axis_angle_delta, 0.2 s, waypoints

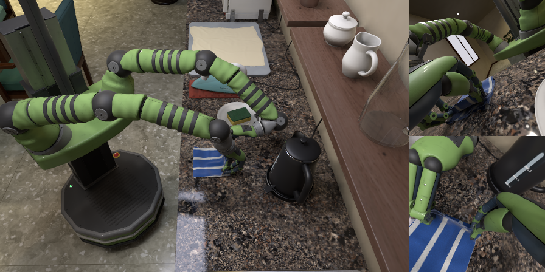R 701 234 30, -20 -20 -96, 66 70 -28, 0, tips 15 37 146, 23 50 143, 6 48 144. L 621 307 28, -29 -55 -79, 43 66 -62, 0, tips 15 -37 146, 24 -50 144, 7 -50 143. Camera 1096 -303 991, -45 47 -76, 72 70 1

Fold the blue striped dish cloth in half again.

right position: 0.0 0.1 0.1; gripper: 0.1; index: 0.0 -0.1 0.0; middle: 0.0 0.1 -0.1
left position: -0.1 -0.1 0.2; thumb: 0.1 -0.1 0.0; index: -0.2 0.2 -0.1; middle: -0.1 0.0 -0.1
